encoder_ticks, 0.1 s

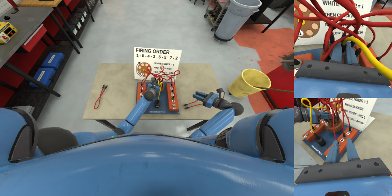R joints 53 -1 114 67 -105 109, 431 -348 221, 66 61 -45, 68 -73 0, 23. L joints -35 7 90 160 34 22, 596 -89 142, 84 -35 -42, -38 -92 0, 14. Torso joints 806. Base. Head 0 63. Camera 92 1 832, 45 0 -89, 0 -100 0
2647,2041,3348,2814,853,3290,23,1653,2128,3069,3866,2434,2298,14,806,0,0,2048,2048,2765

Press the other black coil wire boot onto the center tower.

2645,2044,3343,2812,855,3290,23,1658,2135,3050,3874,2422,2294,0,806,0,0,2048,2048,2764
